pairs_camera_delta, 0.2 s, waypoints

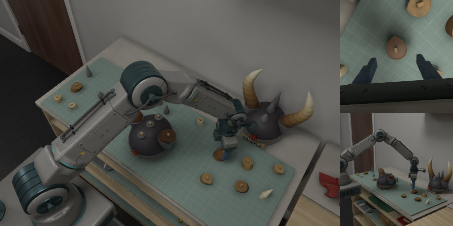R 200 131 1112, -2 60 80, 15 79 -59, 78. Base. Camera 1042, 2 -60 -80

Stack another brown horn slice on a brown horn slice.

position x=+5 y=+6 z=+7 rotation rx=+0.2 ry=-0.6 rz=-1.6 | base forward=+0 left=+0 turn_left=+0.0
